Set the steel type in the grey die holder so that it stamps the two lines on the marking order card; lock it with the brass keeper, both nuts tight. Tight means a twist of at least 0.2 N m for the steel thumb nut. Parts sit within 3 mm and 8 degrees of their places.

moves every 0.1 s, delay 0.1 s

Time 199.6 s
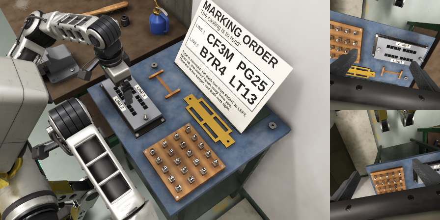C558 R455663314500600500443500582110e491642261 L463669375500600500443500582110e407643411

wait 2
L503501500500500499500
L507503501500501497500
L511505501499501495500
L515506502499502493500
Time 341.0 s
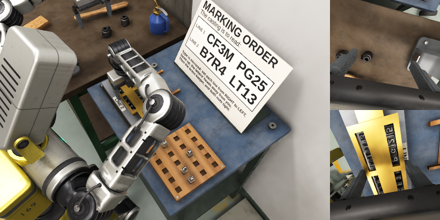C558 R462715404500600500583500556080e496646342 L428689472500600500417500444110e367651437

R500502500
R500503500
R500503500
R500503500500500500500
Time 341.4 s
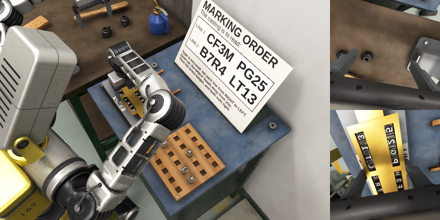C558 R463717405500600500583500556080e497647342 L428689472500600500417500444110e367651437

R500503500
R500502500
R500500499
hold
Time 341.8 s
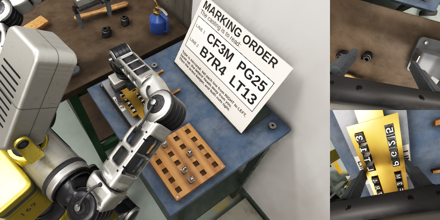C558 R462719405500600500583500556080e497648343 L428689472500600500417500444110e367651437

hold
R500497500
hold
hold
hold
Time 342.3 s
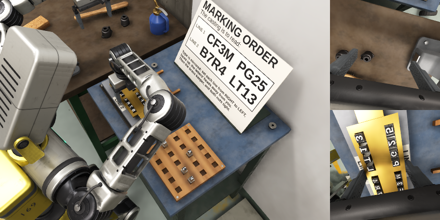C558 R462719405500600500583500556080e497648343 L428689472500600500417500444110e367651437

R500500500500500500514
R500500500500500500512
hold
hold
R500498499
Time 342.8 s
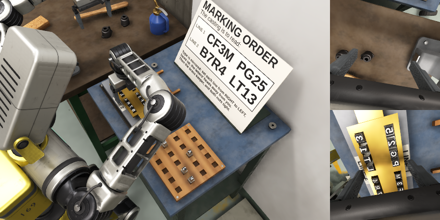C558 R463719405500600500583500556092e497648343 L428689472500600500417500444110e367651437

R499487499
R499474499
R500464499
R504462497500501501460
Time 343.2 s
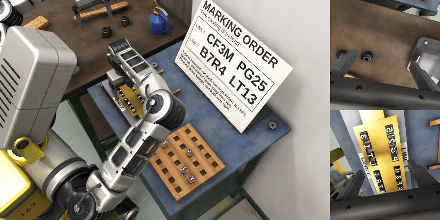C558 R462712404500600500583500556092e496646342 L428689472500600500417500444110e367651437

R518468493503504502460
R535477488505507503463
R546490483507509504500
R550502482508510504500e530505457
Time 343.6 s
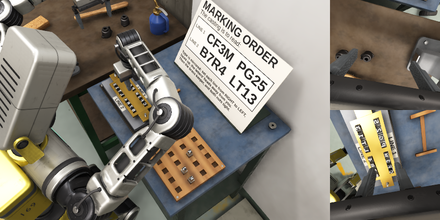C558 R472700401497600505587500550040e501642333 L428689472500600500417500444110e367651437

R551507482508511504500
R551507482508511504500
R552508482508510503500
R553509482508510503500
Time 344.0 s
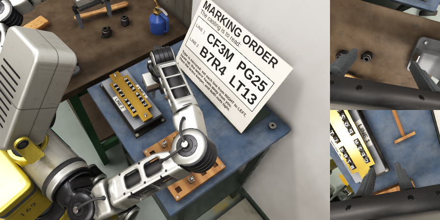C558 R494702393492598518593501536040e513646315 L428689472500600500417500444110e367651437

R552508482508510502500
R552508482509511502500e510515462
R552508482509511502500
R552508482509510501500
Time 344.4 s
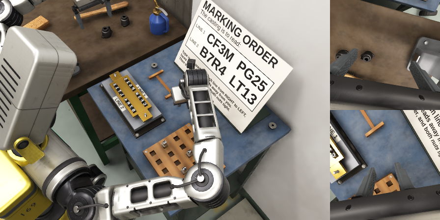C558 R517706386493594532598501521040e520653298 L428689472500600500417500444110e367651437

R552508482509510501500
R552507482509511501500
R552507482509511500500
R553507482509510500500
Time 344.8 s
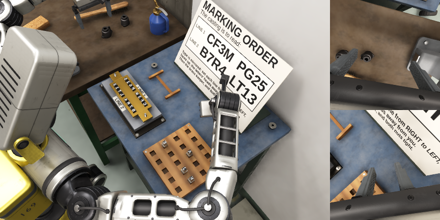C558 R539709378497589545600501506040e522661285 L428689472500600500417500444110e367651437

R554507483509510499500e500511486
R554507483509511499500e499509488
R553507482509511499500
R554508481509510499500
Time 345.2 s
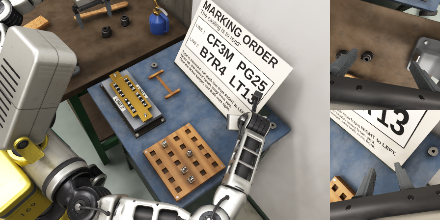C558 R559711372504583555600500493040e522666278 L428689472500600500417500444110e367651437

R554509483509510498500
R553510489509510498500
R546513503507508498500
R536517517505506498500
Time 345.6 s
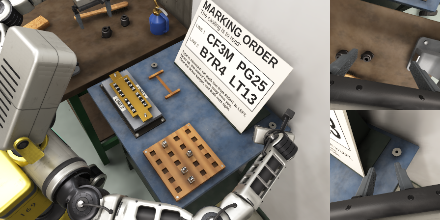C558 R584716365515574565597501477040e523672279 L428689472500600500417500444110e367651437

R521517524
R511513523
R505508519
R503506513
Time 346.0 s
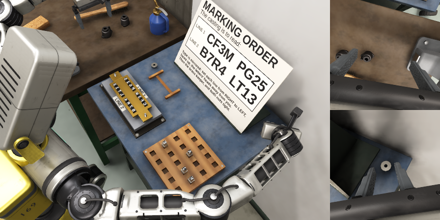C558 R593722374518572567596501473040e525677292 L428689472500600500417500444110e367651437

R501503507
R500501503
hold
hold
R501505501
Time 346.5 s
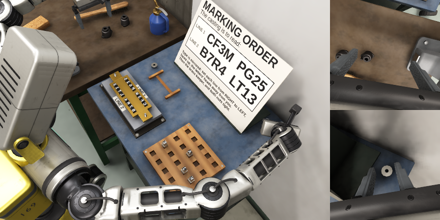C558 R593723376518572567596500473040e525678297 L428689472500600500417500444110e367651437

R502510502
R501512503
R501511504
R501508503
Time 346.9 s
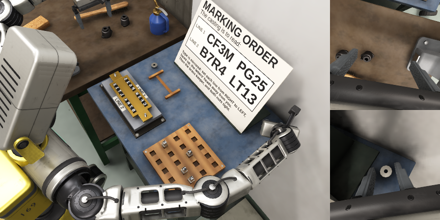C558 R594727377518572567596500473040e525680299 L428689472500600500417500444110e367651437

R501506502
hold
hold
hold
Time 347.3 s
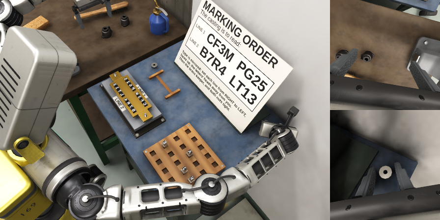C558 R594729378518572567596500473040e525682301 L428689472500600500417500444110e367651437

R500499500500500500460
hold
hold
R500500500
